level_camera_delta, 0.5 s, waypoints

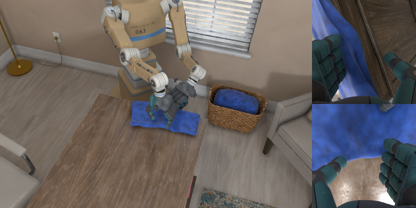R 33 1295 1091, 6 99 -10, 95 -9 -31, 76, tips 0 -53 180, 43 49 183, 14 49 183, -14 49 183, -43 49 183. L 118 1380 1244, -53 69 -49, 52 72 46, 90, tips 0 59 180, 43 -57 183, 14 -56 183, -14 -57 183, -43 -56 183. Camera 2145, 0 73 68, 100 0 0

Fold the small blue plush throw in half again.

R513519500499500499501t500499500i500500500m500500500r500500500l500500500 L502504506501500499498t500501500i500501501m500503500r500503500l500503500
